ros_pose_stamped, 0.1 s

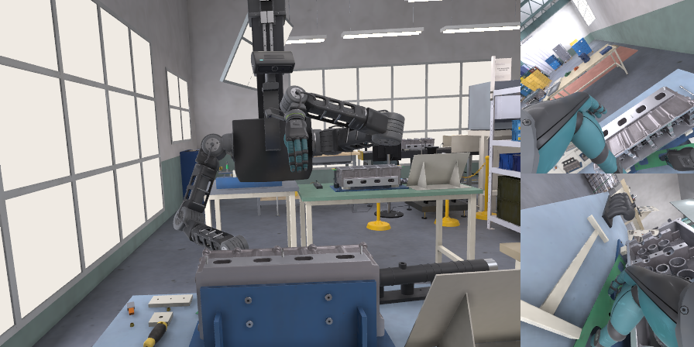R 521 -57 14, 43 -8 -90, 21 98 2, 53, tips 14 -1 124, 15 90 125, 6 44 67, -10 41 59. L 518 50 469, 0 0 -100, -100 0 0, 96, tips 15 12 123, 21 -106 124, 4 -106 125, -13 -107 122. Base. Camera 1583 -28 583, -99 -2 -12, -1 100 -5
right_pose: {position: {x: 0.5213, y: -0.0569, z: 0.0139}, orientation: {x: 0.105, y: 0.969, z: -0.015, w: 0.223}}
right_gripper: {position: 0.0526}
right_thumb: {thumb_x: 0.0138, thumb_y: -0.0005, thumb_z: 0.1244}
right_index: {index_x: 0.0152, index_y: 0.0897, index_z: 0.1254}
right_middle: {middle_x: 0.0062, middle_y: 0.0445, middle_z: 0.0666}
right_ring: {ring_x: -0.0101, ring_y: 0.0411, ring_z: 0.0594}
left_pose: {position: {x: 0.5175, y: 0.0503, z: 0.4689}, orientation: {x: 0.707, y: -0.707, z: 0.000, w: 0.000}}
left_gripper: {position: 0.0960}
left_thumb: {thumb_x: 0.0151, thumb_y: 0.0120, thumb_z: 0.1231}
left_index: {index_x: 0.0211, index_y: -0.1057, index_z: 0.1242}
left_middle: {middle_x: 0.0040, middle_y: -0.1062, middle_z: 0.1253}
left_ring: {ring_x: -0.0125, ring_y: -0.1069, ring_z: 0.1216}
base: {forward: 0.0000, left: 0.0000, turn_left: 0.000}

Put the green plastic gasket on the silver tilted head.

right_pose: {position: {x: 0.5210, y: -0.0569, z: 0.0148}, orientation: {x: 0.105, y: 0.971, z: -0.014, w: 0.214}}
right_gripper: {position: 0.0372}
right_thumb: {thumb_x: 0.0150, thumb_y: 0.0071, thumb_z: 0.1253}
right_index: {index_x: 0.0153, index_y: 0.0842, index_z: 0.1257}
right_middle: {middle_x: 0.0062, middle_y: 0.0445, middle_z: 0.0665}
right_ring: {ring_x: -0.0100, ring_y: 0.0411, ring_z: 0.0593}
left_pose: {position: {x: 0.5175, y: 0.0505, z: 0.4689}, orientation: {x: 0.707, y: -0.707, z: 0.000, w: 0.000}}
